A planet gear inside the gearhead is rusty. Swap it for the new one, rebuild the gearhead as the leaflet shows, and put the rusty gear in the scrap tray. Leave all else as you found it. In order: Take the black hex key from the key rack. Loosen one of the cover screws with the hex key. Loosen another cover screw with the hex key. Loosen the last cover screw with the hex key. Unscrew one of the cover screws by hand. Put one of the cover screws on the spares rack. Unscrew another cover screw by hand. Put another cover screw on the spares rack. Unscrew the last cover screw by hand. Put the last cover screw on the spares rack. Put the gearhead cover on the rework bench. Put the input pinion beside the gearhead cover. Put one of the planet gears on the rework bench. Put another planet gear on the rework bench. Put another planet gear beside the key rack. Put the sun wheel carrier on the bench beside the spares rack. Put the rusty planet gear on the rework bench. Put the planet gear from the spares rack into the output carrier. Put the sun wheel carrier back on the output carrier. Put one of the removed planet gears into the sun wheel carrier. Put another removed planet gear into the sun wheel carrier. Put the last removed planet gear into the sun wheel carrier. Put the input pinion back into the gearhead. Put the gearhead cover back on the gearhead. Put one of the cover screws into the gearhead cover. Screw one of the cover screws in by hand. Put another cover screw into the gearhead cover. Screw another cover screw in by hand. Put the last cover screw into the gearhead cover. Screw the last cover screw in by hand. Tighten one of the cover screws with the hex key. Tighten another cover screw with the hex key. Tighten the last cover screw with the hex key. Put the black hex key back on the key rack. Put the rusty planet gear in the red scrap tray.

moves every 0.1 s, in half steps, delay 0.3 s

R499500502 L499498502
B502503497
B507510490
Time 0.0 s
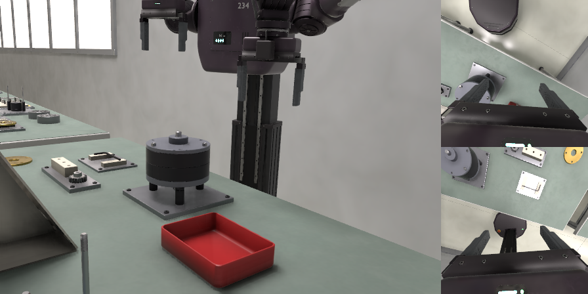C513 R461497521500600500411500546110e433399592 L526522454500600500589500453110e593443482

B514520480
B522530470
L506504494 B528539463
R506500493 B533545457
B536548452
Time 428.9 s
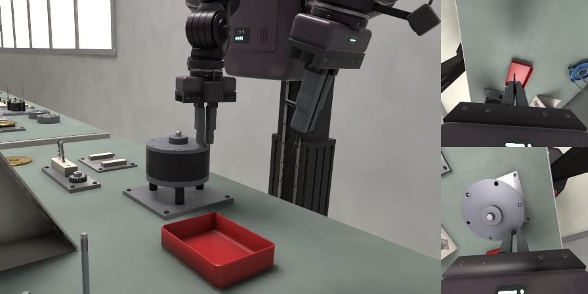C513 R494542440501600500585499552009e462432499 L526521370481597517434500425005e597447405

R495498504501396502500e506502495
R495500504500422503500
R497500502498452501500e505502496
R497500502500478500500
hold
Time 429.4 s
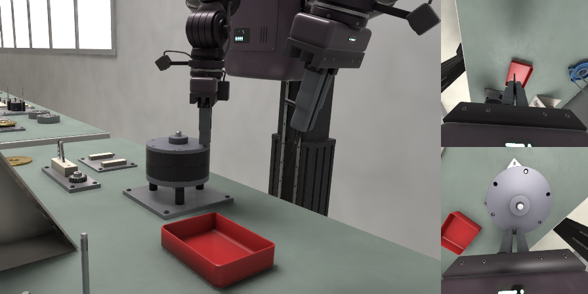C513 R494542440501600501509499600009e463432499 L526521370481597517434500425005e597447405

hold
hold
R500498503500500500500
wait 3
R500498503500500500500
hold
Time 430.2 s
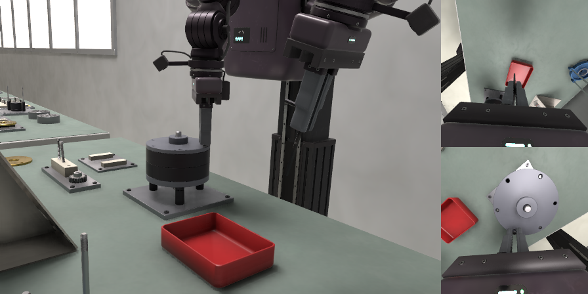C513 R494542440501600501486500599009e463432499 L526521370481597517434500425005e597447405

hold
hold
R500498503500500500507
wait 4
R501498504498510501500
R498498504500526503500
R498500504500554503500
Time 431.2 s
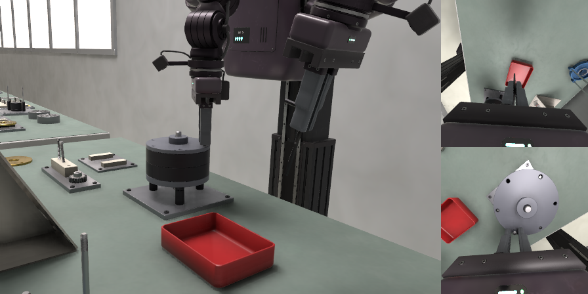C513 R494542440501600501486499599016e463432499 L526521370481597517434500425005e597447405

R500500503500586500500
R500500503500604500500
R500500503500608500500
R501498504500610500500
R501498504500610500500
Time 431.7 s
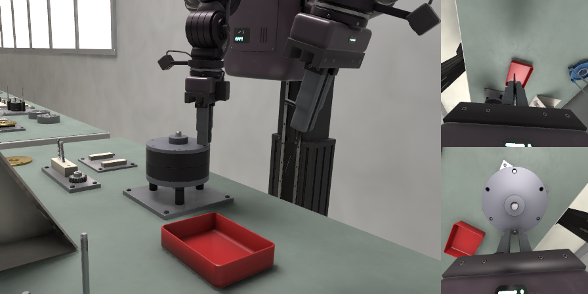C513 R493542440500600501536499593016e460435498 L526521370480597517434500425005e597447405

R501498504498610501500
R501498504500610503500
R500498503501610502500e496526495
R500500503500610500500e502508496
R500500503500610500500e503500498
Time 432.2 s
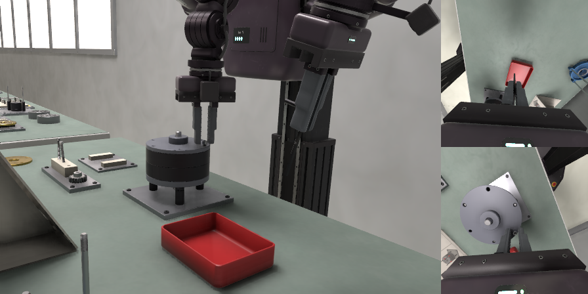C513 R493542440500600500599500515016e454445498 L526521370481597517434500425005e597447405

R500498503500610500500e503502498
R501498504500610500500e505500496
R501498504500610500500e505500496
R500500503500610500500e505500496
R500500503500608500500e505500496
